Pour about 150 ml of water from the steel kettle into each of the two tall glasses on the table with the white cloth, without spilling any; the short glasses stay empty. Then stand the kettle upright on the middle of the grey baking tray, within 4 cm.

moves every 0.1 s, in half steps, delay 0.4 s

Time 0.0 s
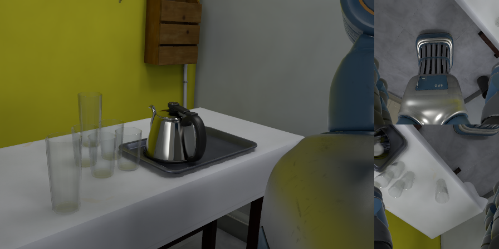C516 R494495432500600500500500400115t500428616i515570617m485570617e563419403 L439484343500600500500500600114t500572616i515429617m485429617e507436306

hold
R500504500 L500504500
R500516500e500516500 L500516500e500516500
R502532499e500534500 L502532499e500534500
R502544499e500544500 L502544499e500542500
R500552500e498542501 L500552500e502540499
R500546500e498540501 L501546502e500540500
R500538500e500540500 L500538500e500540500
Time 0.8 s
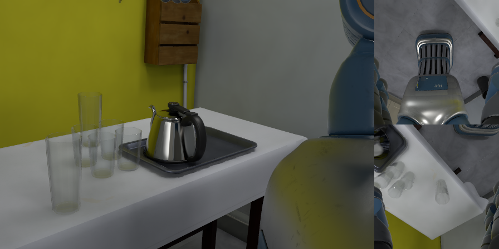C516 R494498432500600500500500400115t500428616i515570617m485570617e563421403 L439487343500600500500500600114t500572616i515429617m485429617e507438306

R500536500e502540499 L502538499e500540500
R500540500e500540500 L502540499e500540500
R501540502e500540500 L500538500e500540500
R500538500e502540499 L500536500e500540500
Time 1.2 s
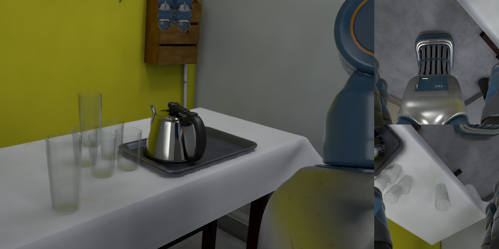C516 R494508431500600500500500400115t500428616i515570617m485570617e562430403 L439497343500600500500500600114t500572616i515429617m485429617e507447306

R502528499e503540498 L500528500e498542501
R502512499e503526498 L500514500e498528501
hold
hold
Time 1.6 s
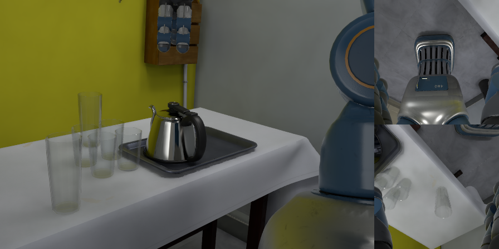C516 R494517432500600500500500400115t500428616i515570617m485570617e562439403 L439506343500600500500500600114t500572616i515429617m485429617e507456306

hold
hold
R502502503497502500500t500501500i500498500m500498500
R505504507493506500500t500507500i500493500m500493500
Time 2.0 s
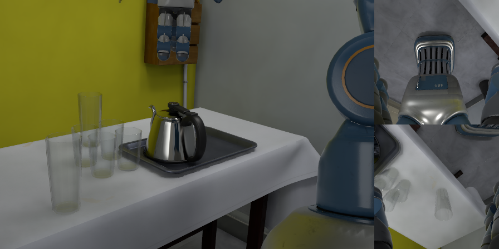C516 R494519431500600500500500400115t500428616i515570617m485570617e563445402 L439509343500600500500500600114t500572616i515429617m485429617e507462306

R506506513487512499500t500512500i500488500m500488500
R507508517482518498500t500511499i500489499m500489499
R508508521479524498500t500510499i500490499m500490499
R510510525476526497500t500511500i500489500m500489500
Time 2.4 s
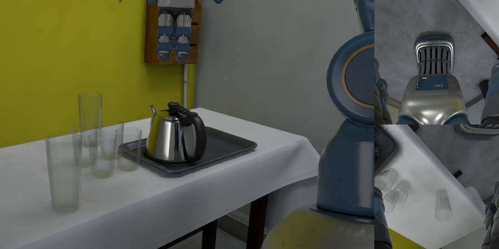C516 R494520432500600498498498400115t500429616i515569618m485569618e563444403 L439509343500600500500500600114t500572616i515429617m485429617e507462306

R511510526473526497500t500512500i500488500m500488500
R512512524473524497500t500512500i500488500m500488500
R512512524474524498500t500511500i500488500m500488500
R512510524474526498500t500512500i500488500m500488500
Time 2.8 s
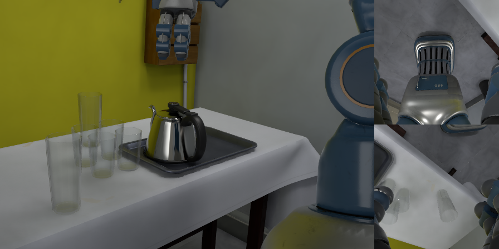C516 R496522436500599484483484403091t500443616i515555617m485555617e559445405 L439509343500600500500500600114t500572616i515429617m485429617e507462306

R510510525475526496500t500512500i500488500m500488500
R510512525475526496500t500507500i500494500m500494500
R512512524474526498500t500505499i500495499m500495499
R512512524474526498500i500498500m500498500
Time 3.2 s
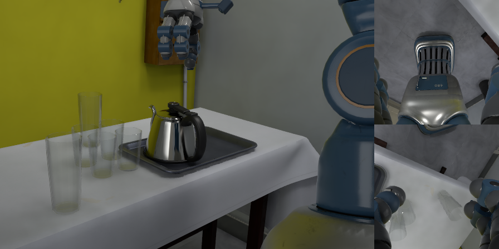C516 R498524441497593465465466413064t500456616i515542618m485542618e553448410 L439509343500600500500500600114t500572616i515429617m485429617e507462306

R512512524473526497500t500503499i500498499m500498499
R512512524473526497500t500509497i500493498m500493498
R512512524474526498500t500502500i500498500m500498500
R513510525476526497500t500505499i500495499m500495499
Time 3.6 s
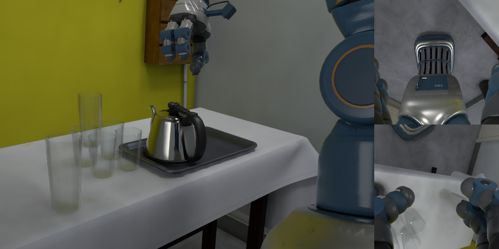C516 R501527447490585448448451430047t500465616i515534617m485534617e548451416 L439509343500600500500500600114t500572616i515429617m485429617e507462306

R513512525474526498500t500499502i500500501m500500501
R514514524473526497500t500502500i500498500m500498500
R514514524473524497500t500507498i500494499m500494499
R514512524474524498500t500498501i500500501m500500501
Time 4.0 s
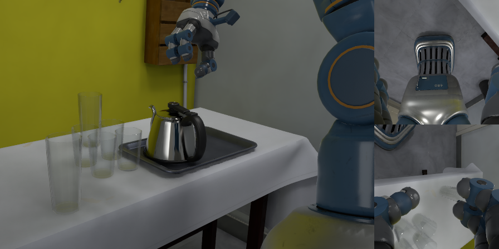C516 R503529452480573435435441453038t500470615i515530616m485530616e543457423 L439509343500600500500500600114t500572616i515429617m485429617e507462306

R517514525476526497500i500502501m500502501
R518516526475526496500
R518516526473526497500
R518516526474526498500t500499500
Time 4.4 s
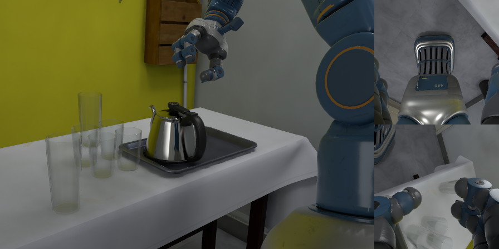C516 R506532458468560426427435479031t500473614i515527616m485527616e541464430 L439509343500600500500500600114t500572616i515429617m485429617e507462306

R520516525474526498500
R522518524474526498500e525534532
R523520526474526498500e538532530
R524518527473526497500e544532528
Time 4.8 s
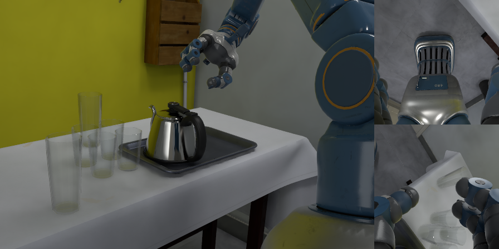C516 R510536464455546424423436507038t500469616i515529617m485529617e541471438 L439509343500600500500500600114t500572616i515429617m485429617e507462306

R524518527473526497500e544530525
R524520527476526497500e546530524
R527520528476526497500e548530520
R529522528473526497500e547530516
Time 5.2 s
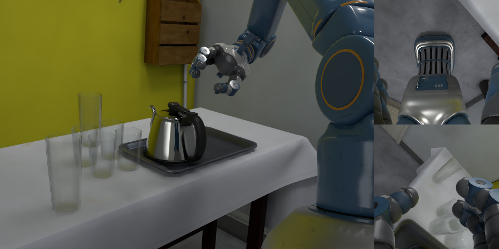C516 R515540470440532426427441534039t500469616i515530617m485530617e546479444 L439509343500600500500500600114t500572616i515429617m485429617e507462306

R528522529474526498500e550532516
R527520528474526498500e552528512
R527520528473528497500e553526507
R528522527475526496500e545526505
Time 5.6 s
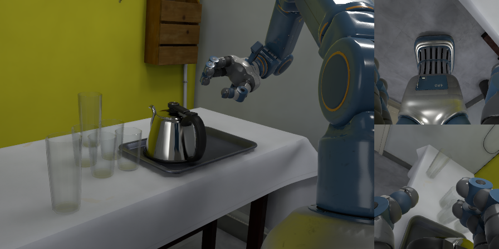C516 R520544476427520435434453559039t500469616i515530617m485530617e556486449 L439509343500600500500500600114t500572616i515429617m485429617e507462306

R528522527476526497500
R527520528474526498500
R527522528474526498500
R527520528476526497500
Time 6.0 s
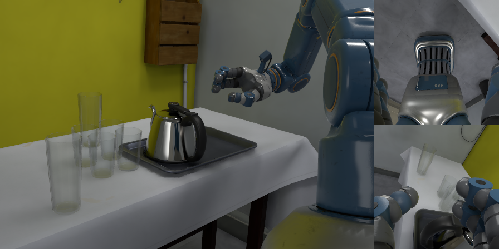C516 R526549482415510448448468579039t500469616i515530617m485530617e568492452 L439509343500600500500500600114t500572616i515429617m485429617e507462306

R526520526476524497500
R522516521479520498500
R515512514486514498500
R509506509492510499500
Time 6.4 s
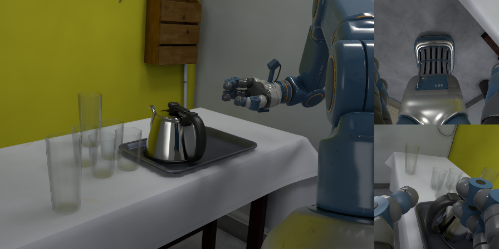C516 R531553487408503462462483591039t500469616i515530617m485530617e574498453 L439509343500600500500500600114t500572616i515429617m485429617e507462306

R505502504
hold
R500500500
hold
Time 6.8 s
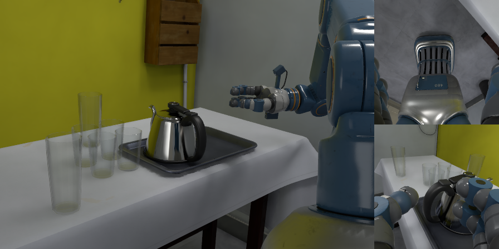C516 R536557492403500477477499597039t500469616i515530617m485530617e577501454 L439509343500600500500500600114t500572616i515429617m485429617e507462306

R500502500
R497508500500498500500
R494516499500494500500
R491532497500488500500
R485548496500484500500
R481562497500478500500e495578513
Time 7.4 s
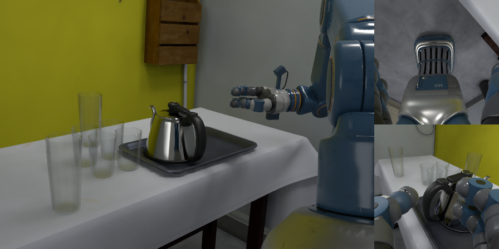C516 R537558493402500478478500598039t500469616i515530617m485530617e578501453 L439509343500600500500500600114t500572616i515429617m485429617e507462306

R478570496500476500500e491592511
R473564492502478499500e481584508 Le501498502
R466552490502480496500
R464538486501484494500
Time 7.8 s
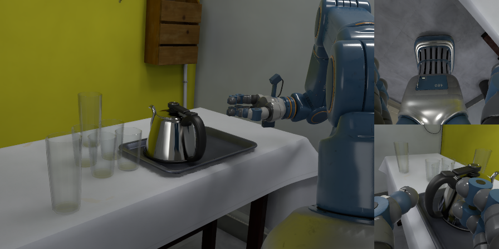C516 R534565492405500470470500595039t500469616i515530617m485530617e576509456 L439509343500600500500500600114t500572616i515429617m485429617e507462306

R463524482501490494500
R464514484499494496500
R467506484500494497500
R469504483499496498500
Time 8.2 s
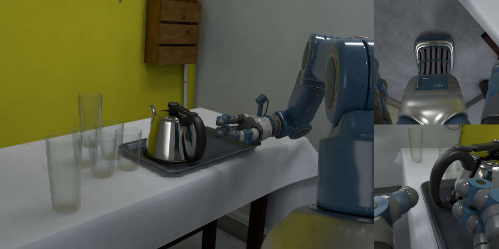C516 R529577491410501456456500590039t500469616i515530617m485530617e572527458 L439509343500600500500500600114t500572616i515429617m485429617e507461306

R470502485498498497500
R471500483499498498500
R474500484497496500500
R476500483
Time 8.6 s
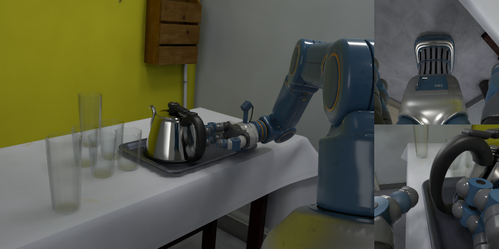C516 R520582487415504448448501585039t500469616i515530617m485530617e567528458 L439509343500600500500500600114t500572616i515429617m485429617e507461306

R480500482500498500500
R483500483
R482500481500496500500 L500500500
R483500483500494500500
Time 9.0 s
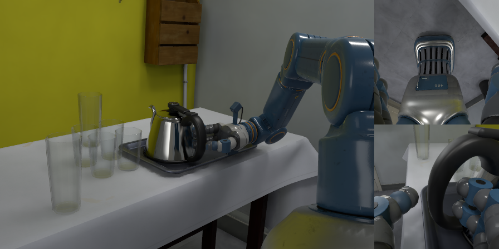C516 R514583484416504446446503584039t500469616i515530617m485530617e564526458 L439509343500600500500500600114t500572616i515429617m485429617e507461306

R486500483
R487502485
R489502491
R492502496m499502500
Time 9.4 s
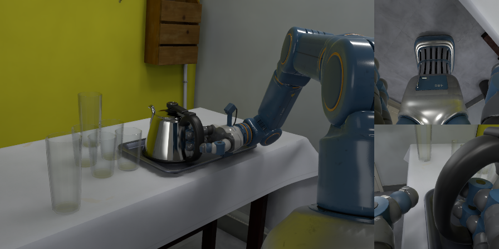C516 R510583479417504445445504584038t500469616i515530617m485529617e562523459 L439509343500600500500500600114t500572616i515429617m485429617e507461306

hold
hold
hold
Ri500493501m500493501
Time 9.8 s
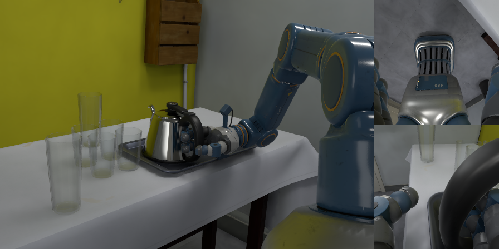C516 R508583476417505444444504583038t500469616i515530617m485529617e561521459 L439509343500600500500500600114t500572616i515429617m485429617e507461306

R498500501
hold
Ri500490498
Ri500490497
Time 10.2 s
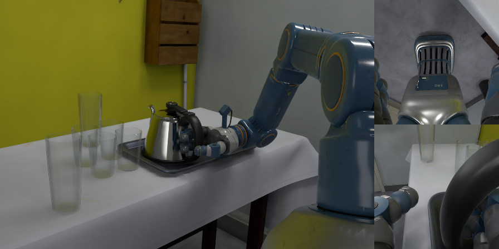C516 R508583476417505444444503583038t500469616i515530617m485529617e561521459 L439509343500600500500500600114t500572616i515429617m485429617e507461306

Ri500490497
Ri500490496
Ri500490496
Ri500490495
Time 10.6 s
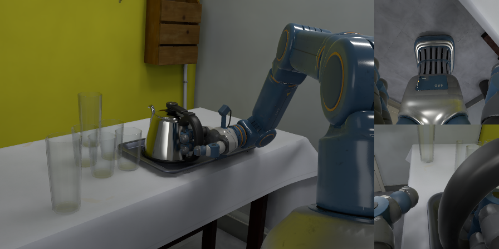C516 R507583476418504444444503583032t500469616i515523618m485523618e561521459 L439509343500600500500500600114t500572616i515429617m485429617e507461306

Ri500491495
Ri500490494
Ri500490493
Ri500490493
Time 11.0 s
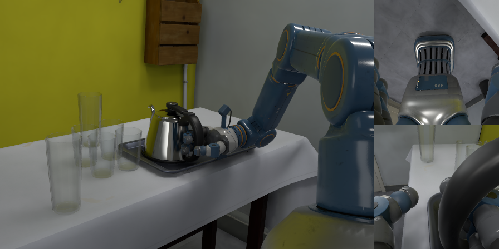C516 R507583476418504443444503582026t500469616i515511614m485522618e561521459 L439509343500600500500500600114t500572616i515429617m485429617e507461306

Rt500507500i500494498m500500499
Rt500507502i500494498
Rt500511500i500494498
Rt500516493i500494498
